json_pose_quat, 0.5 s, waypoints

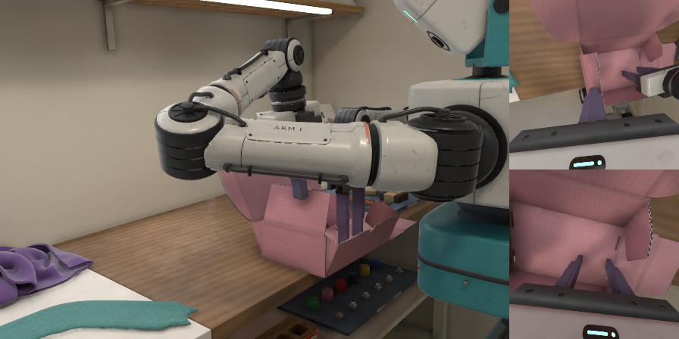R 359 -71 15, 1 0 -100, 5 -100 0, 56. L 361 111 156, -1 -16 -99, -2 -99 16, 0. Base. Camera -168 806 380, 67 -72 -20, -74 -67 -4
{"right": {"position": [0.359, -0.071, 0.015], "rotation": [0.000, -1.000, -0.027, -0.005], "gripper": 0.056}, "left": {"position": [0.361, 0.111, 0.156], "rotation": [0.080, 0.997, -0.011, -0.002], "gripper": 0.000}, "base": [0.000, 0.000, 0.000]}

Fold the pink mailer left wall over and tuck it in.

{"right": {"position": [0.359, -0.071, 0.003], "rotation": [-0.001, -1.000, -0.029, -0.001]}, "left": {"position": [0.362, 0.089, 0.142], "rotation": [0.011, 1.000, -0.011, 0.001]}}
